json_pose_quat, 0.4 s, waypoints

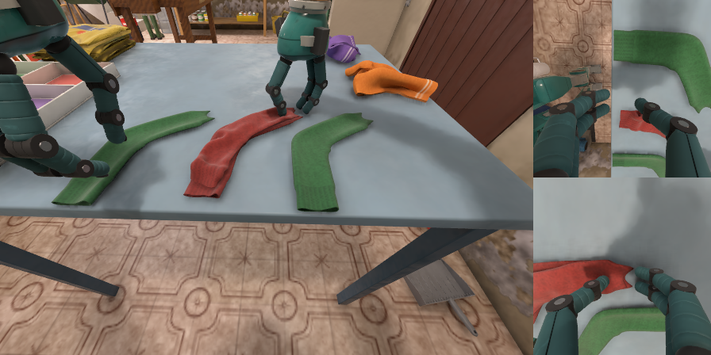R 548 -56 20, -2 4 -100, 50 -86 -5, 35, tips 0 -27 145, 12 25 147, -12 25 146. L 342 174 87, 0 1 -100, 100 -4 0, 34, tips 0 26 146, 12 -25 147, -12 -25 147. Base. Head 0 49. Camera 186 0 215, 66 0 -75, 0 -100 0
{"right": {"position": [0.548, -0.056, 0.020], "rotation": [0.022, -0.966, -0.259, 0.007], "gripper": 0.035, "thumb": [0.000, -0.027, 0.145], "index": [0.012, 0.025, 0.147], "middle": [-0.012, 0.025, 0.146]}, "left": {"position": [0.342, 0.174, 0.087], "rotation": [0.003, -0.721, -0.693, -0.001], "gripper": 0.034, "thumb": [0.000, 0.026, 0.146], "index": [0.012, -0.025, 0.147], "middle": [-0.012, -0.025, 0.147]}, "base": [0.000, 0.000, 0.000], "head": [-0.002, 0.852]}

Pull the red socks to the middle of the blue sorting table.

{"right": {"position": [0.548, -0.055, 0.017], "rotation": [0.024, -0.966, -0.257, 0.004], "gripper": 0.036, "thumb": [0.000, -0.026, 0.146], "index": [0.012, 0.026, 0.147]}, "left": {"rotation": [0.000, -0.717, -0.697, 0.001], "gripper": 0.033, "thumb": [0.000, 0.026, 0.145]}}
